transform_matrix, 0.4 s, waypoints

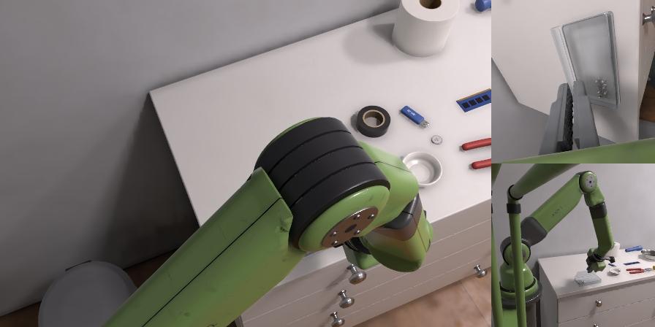R 370 176 66, -1 58 -82, 1 -82 -58, 5. Camera 160 -105 781, 15 50 -85, 93 -37 -6
matrix: 1.000 0.008 -0.006 0.370 0.010 -0.817 0.577 0.176 -0.001 -0.577 -0.817 0.066; gripper: 0.005

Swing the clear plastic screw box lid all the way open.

matrix: 1.000 0.001 -0.002 0.370 0.002 -0.963 0.270 0.193 -0.002 -0.270 -0.963 0.075; gripper: 0.000
